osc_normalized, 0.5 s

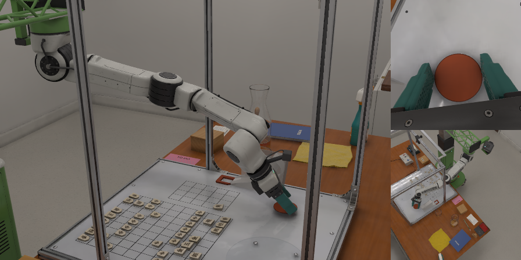R 356 -775 780, 30 -53 -79, -87 -50 0, 66. Camera -813 -1090 1497, 82 43 -38, 45 -89 -2

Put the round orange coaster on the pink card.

[-0.211, 0.587, 0.226, -0.002, -0.005, 0.460, -0.20]
